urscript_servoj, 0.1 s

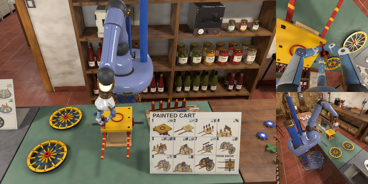R joints -5 30 -12 104 -3 43 89, 524 -71 205, 4 -15 -99, -3 -99 14, 10, tips 0 -9 144, 13 6 146, -14 6 145. Torso joints 595. Base. Camera 1284 90 937, -80 1 -60, 3 100 -2
servoj([-0.0846, 0.5215, -0.2047, 1.8229, -0.0589, 0.7540, 1.5457])
rq_move(237)
set_thumb([0.000, -0.009, 0.144])
set_index([0.013, 0.006, 0.146])
set_middle([-0.014, 0.006, 0.145])
set_torso([0.595])
set_base([0.000, 0.000, 0.0000])

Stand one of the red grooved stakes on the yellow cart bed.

servoj([-0.0849, 0.5251, -0.2041, 1.8287, -0.0576, 0.7448, 1.5465])
rq_move(255)
set_thumb([0.000, -0.008, 0.143])
set_index([0.002, 0.004, 0.141])
set_middle([-0.003, 0.004, 0.141])
